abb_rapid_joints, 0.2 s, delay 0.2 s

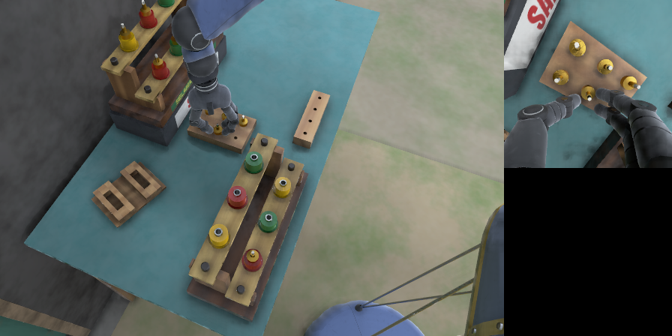R joints 90 35 -125 86 -59 3 -71, 785 -316 63, -7 -4 -100, -84 -53 8, 24, tips 0 -24 177, 15 23 178, -15 22 178. Torso joints 889. Base. Camera 425 231 944, 20 -46 -86, -90 -43 2
MoveAbsJ [89.7,35.3,-125.2,85.8,-59.1,3.5,-71.1], vmax, fine, tool0;
g_MoveTo 23.9;
Set_thumb [0.0,-24.1,176.9];
Set_index [15.2,22.7,177.9];
Set_middle [-15.2,22.0,177.8];
Set_torso [888.6];
Set_base [0.0,0.0,0.0];

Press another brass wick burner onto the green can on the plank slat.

MoveAbsJ [89.7,35.3,-125.2,85.7,-59.0,3.4,-71.2], vmax, fine, tool0;
g_MoveTo 15.1;
Set_thumb [0.0,-18.1,176.9];
Set_index [15.2,18.7,177.9];
Set_middle [-15.2,18.0,177.8];
